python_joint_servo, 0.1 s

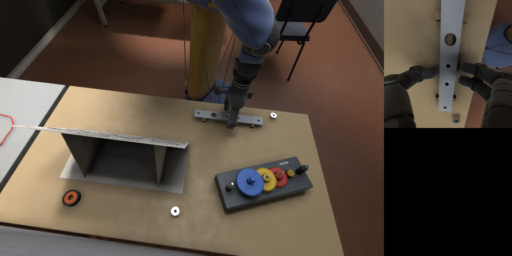R joints -6 114 -38 135 -41 -10 3, 340 -583 847, 0 0 -100, -50 87 0, 46, tips 0 -35 159, 15 33 160, -15 33 160. Torso joints 722. Base. Camera 465 -1059 1472, -29 45 -85, 80 59 4
arm.servo_j([-0.101, 1.986, -0.669, 2.350, -0.723, -0.173, 0.057])
arm.gripper.move(0.046)
arm.move_thumb(0.000, -0.035, 0.159)
arm.move_index(0.015, 0.033, 0.160)
arm.move_middle(-0.015, 0.033, 0.160)
torso.move(0.722)
base.move(0.000, 0.000, 0.000)

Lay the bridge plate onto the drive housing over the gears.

arm.servo_j([-0.108, 1.973, -0.663, 2.345, -0.727, -0.182, 0.055])
